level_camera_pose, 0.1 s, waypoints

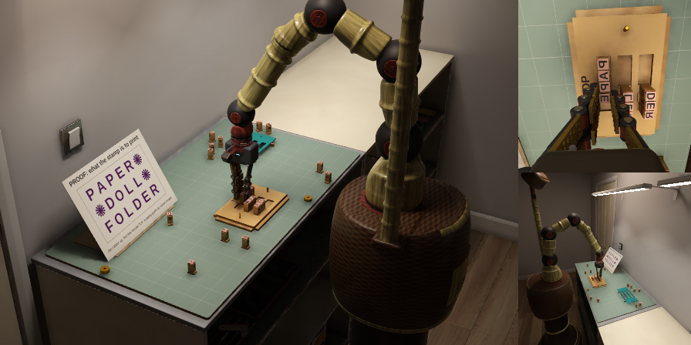R -51 1255 1990, 1 100 0, 87 -1 -50, 15. Base. Camera 2228, 0 51 86, 100 0 0
R487814747501600500587499450015 B500500500

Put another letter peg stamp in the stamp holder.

R488814748500600500586500449010 B501500500
